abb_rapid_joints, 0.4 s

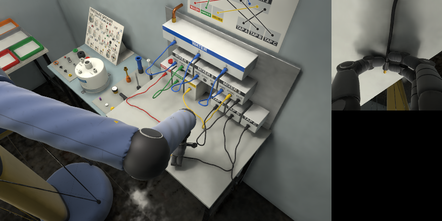R joints 79 62 -123 93 -49 -1 -103, 606 -533 806, -7 9 -99, -74 -67 -1, 7, tips 0 -16 158, 15 12 159, -15 14 160. Torso joints 927. Base. Camera 255 -969 1961, 35 49 -80, 76 -64 -6
MoveAbsJ [78.9,61.8,-122.7,92.5,-48.6,-0.7,-102.7], vmax, fine, tool0;
g_MoveTo 7.0;
Set_thumb [0.0,-16.2,158.1];
Set_index [15.2,12.4,159.4];
Set_middle [-15.2,14.4,160.1];
Set_torso [926.6];
Set_base [0.0,0.0,0.0];

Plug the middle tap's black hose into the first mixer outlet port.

MoveAbsJ [79.5,62.2,-122.5,93.1,-49.3,-0.7,-102.6], vmax, fine, tool0;
g_MoveTo 0.0;
Set_thumb [0.0,-9.6,155.0];
Set_index [15.2,6.3,157.4];
Set_middle [-15.2,7.7,157.0];
Set_base [0.1,0.0,0.0];
